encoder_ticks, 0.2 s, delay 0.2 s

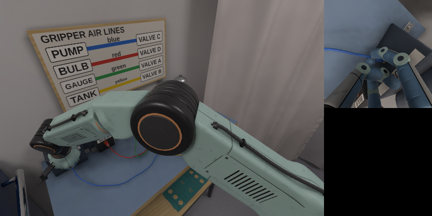R joints -20 42 66 -25 42 47, 677 184 52, 43 -9 -90, 88 -19 44, 22, tips 0 28 101, 9 -12 142, -9 -12 142. Torso joints 200. Base. Camera 142 269 564, 51 -66 -55, -80 -60 -3
1826,2527,2798,1762,2523,2580,22,0,28,101,9,-12,142,-9,-12,142,200,0,0,2048

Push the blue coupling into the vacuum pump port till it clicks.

1817,2502,2852,1737,2497,2614,0,0,28,101,-5,-2,138,5,-2,139,200,0,0,2048
